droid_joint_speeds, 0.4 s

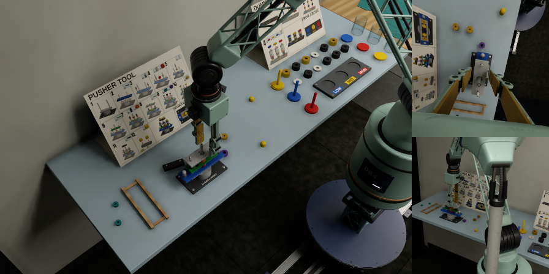R joints 35 32 106 0 42 -35, 629 -420 154, 0 0 -100, 0 100 0, 58. Torso joints 105. Base. Camera 1187 209 1197, -42 -48 -77, -75 66 0

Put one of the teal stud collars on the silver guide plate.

[-0.05, 0.01, -0.38, 0.00, 0.38, 0.04, 0.77, 0.000, 0.000, 0.000, 0.000]
